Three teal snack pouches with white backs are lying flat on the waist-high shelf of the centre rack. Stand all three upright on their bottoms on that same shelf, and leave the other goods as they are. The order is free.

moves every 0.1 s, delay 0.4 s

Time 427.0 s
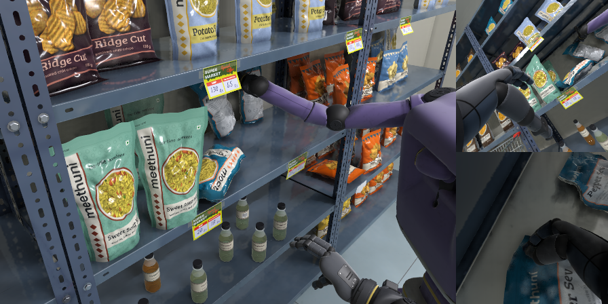C528 R486588584402481507504516599000t522544602i526548609m507548609e594618539 L542643393437553557541585467083t517511604i526408607m507408607e643650328

hold
hold
hold
hold
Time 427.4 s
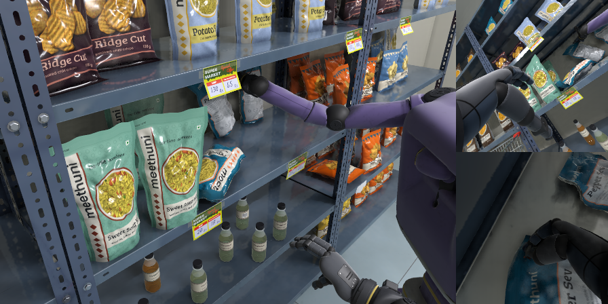C528 R486588584402481507504516599000t522544602i526548609m507548609e594618539 L542643393437553557541585467083t517511604i526408607m507408607e643650328

hold
hold
hold
hold
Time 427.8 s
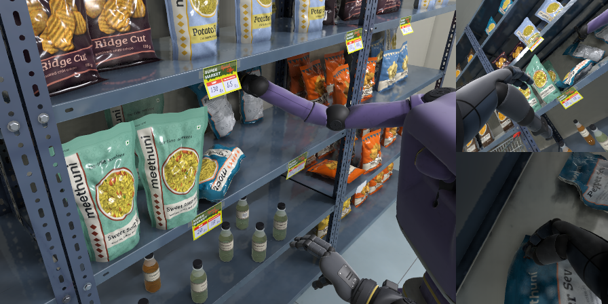C528 R486588584402481507504516599000t522544602i526548609m507548609e594618539 L542643393437553557541585467083t517511604i526408607m507408607e643650328

hold
hold
hold
hold
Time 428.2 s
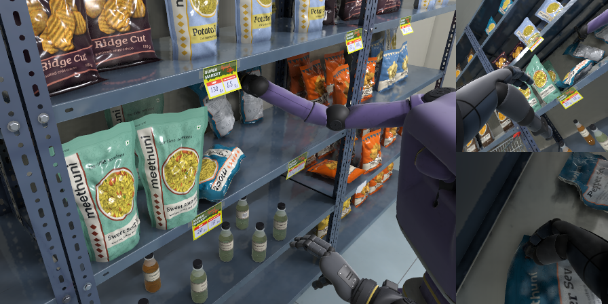C528 R486588584402481507504516599000t522544602i526548609m507548609e594618539 L542643393437553557541585467083t517511604i526408607m507408607e643650328

hold
hold
hold
hold
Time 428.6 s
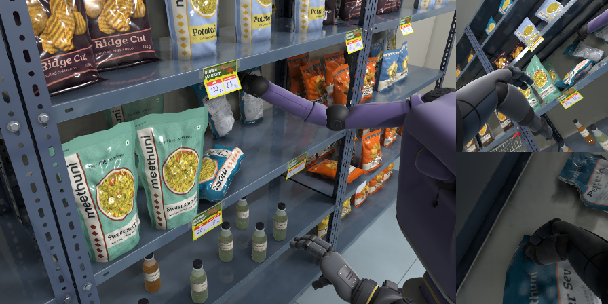C528 R486588584402481507504516599000t522544602i526548609m507548609e594618539 L542643393437553557541585467083t517511604i526408607m507408607e643650328

hold
hold
hold
hold
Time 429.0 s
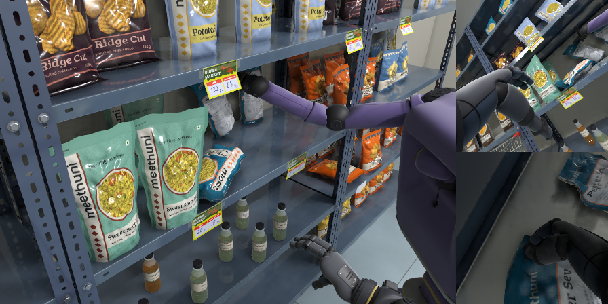C528 R486588584402481507504516599000t522544602i526548609m507548609e594618539 L542643393437553557541585467083t517511604i526408607m507408607e643650328

hold
hold
hold
hold
